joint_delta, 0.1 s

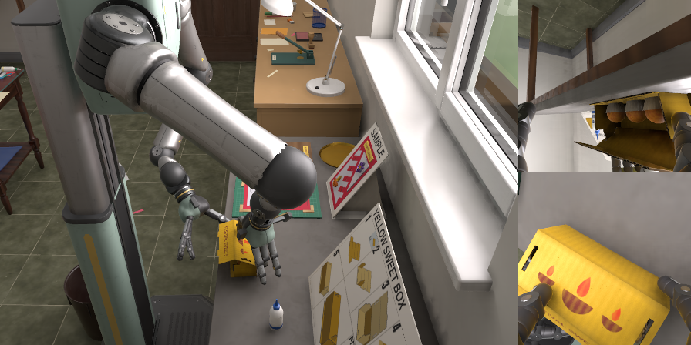R joints 66 31 -126 104 -30 -13 -149, 291 -69 64, -16 34 -93, 47 -80 -38, 101, tips 0 -60 145, 23 102 129, 0 59 147, -23 102 129. L joints 14 31 -122 88 54 -11 -68, 183 -4 26, 52 -66 -54, 83 54 13, 126, tips 0 75 145, 23 -103 129, 0 -74 147, -23 -103 129. Torso joints 880. Base. Camera 294 -986 963, 2 81 -58, 100 -3 -1

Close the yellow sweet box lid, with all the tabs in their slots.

R500499500500499498500499t500501500i500500500m500499500r500500501 L500499500500500500499499t500500500i500499500m500500500r500500500 B500500500
